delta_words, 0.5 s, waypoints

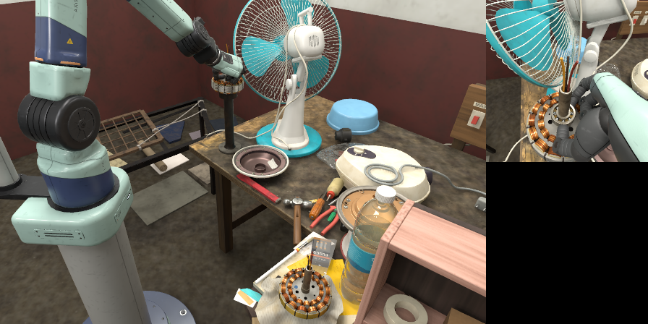R -50 428 1109, -10 85 52, 98 0 19, 15, tips 18 26 108, 18 66 109, 6 45 62, -10 43 56, -22 42 51. Camera 703, 0 57 82, 100 1 0

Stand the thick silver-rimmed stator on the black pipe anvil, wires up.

R down 11 near 1 tipaway 0 close 15t504518491i503483489m500500500r500500500l500500500
